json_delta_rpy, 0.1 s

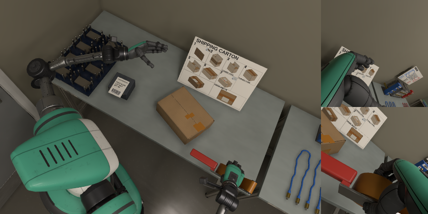R 544 -330 1053, 20 4 -98, 89 41 20, 48, tips 15 15 124, 22 78 126, 4 79 125, -12 77 122, -28 76 109. L 556 231 1243, 43 -91 -1, -91 -42 -1, 96, tips 15 12 123, 21 -106 124, 4 -106 125, -12 -107 121, -28 -105 102. Base. Camera 133 -267 2122, 30 30 -91, 82 -57 8

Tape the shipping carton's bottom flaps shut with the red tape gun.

{"right": {"position": {"x": 5.0, "y": 12.5, "z": 5.8}, "rotation": {"roll": -0.1, "pitch": 0.3, "yaw": 3.1}, "grip": 0.35}}
